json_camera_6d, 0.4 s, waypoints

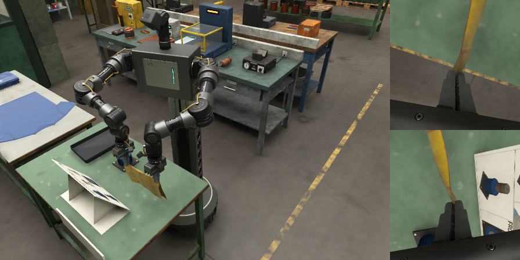R -368 180 1528, 5 85 52, -59 44 -67, 3. L -192 251 1421, -1 85 52, 59 -42 69, 3. Base. Camera 1289, -4 -80 -60
{"right": {"position": [-0.368, 0.180, 1.528], "rotation": [0.806, 0.273, -0.526, -0.590, 0.444, -0.674], "gripper": 0.003}, "left": {"position": [-0.192, 0.251, 1.421], "rotation": [-0.810, -0.312, 0.497, 0.587, -0.420, 0.692], "gripper": 0.003}, "base": [0.000, 0.000, 0.000]}

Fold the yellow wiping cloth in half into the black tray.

{"right": {"position": [-0.368, 0.178, 1.529], "rotation": [0.801, 0.277, -0.531, -0.597, 0.441, -0.670], "gripper": 0.004}, "left": {"position": [-0.194, 0.248, 1.422], "rotation": [-0.810, -0.311, 0.498, 0.587, -0.418, 0.694], "gripper": 0.004}, "base": [0.000, 0.000, -0.180]}
